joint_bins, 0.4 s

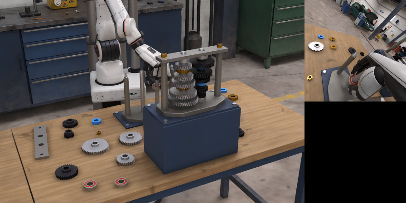R joints -13 -14 131 27 47 -81, 445 202 953, 0 0 -100, 55 84 0, 38, tips 22 36 176, 34 95 178, 9 96 178, -14 61 79, -31 60 72. Torso joints 425. Base. Camera 2159 -73 1676, -90 13 -43, 16 99 -2

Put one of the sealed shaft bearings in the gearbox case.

128 131 131 134 123 124 43 128 128 128 128 128 128 128 128 128 128 128 128 128 128 128 128 128 128 128
